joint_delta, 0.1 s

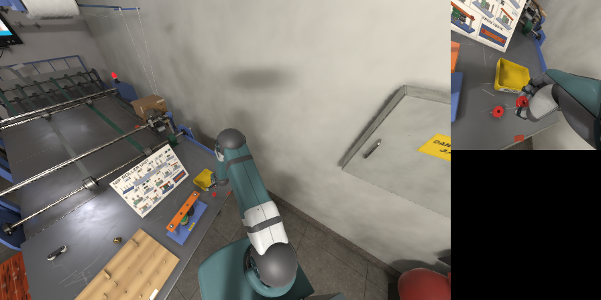R joints -1 59 111 -27 0, 583 24 115, 0 0 -100, 100 1 0, 21, tips 14 27 124, 25 62 125, 6 64 125. Torso joints 936. Base. Camera 18 146 993, 68 -24 -69, -33 -94 0

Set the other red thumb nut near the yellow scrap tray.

R551563452481498485t502515496i498492497m500494498 B500500500
